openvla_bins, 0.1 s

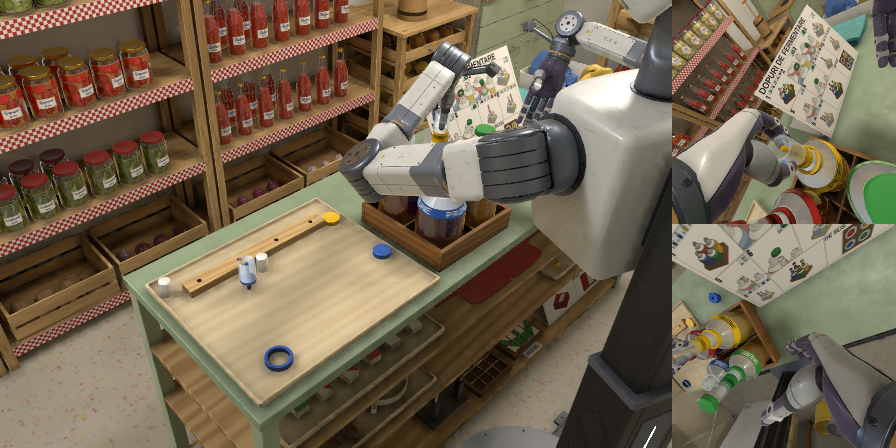R 488 -299 1539, -48 76 -44, -2 50 87, 96, tips 15 -12 123, 21 106 124, 4 106 125, -13 107 122, -28 104 102. L 259 -258 1505, 2 78 62, 3 62 -78, 28, tips 14 -24 124, 24 -68 126, 6 -66 125, -10 -43 56, -22 -42 51. Base. Camera 963, 0 -80 -61

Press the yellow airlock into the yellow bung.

128 128 128 128 128 128 255 128 128 128 128 128 128 128 128 128 128 128 128 128 128 128 128 128 128 128 128 128 35 128 128 128 128 128 128 128 128 128 128 128 128 128 128 128 128 128 128
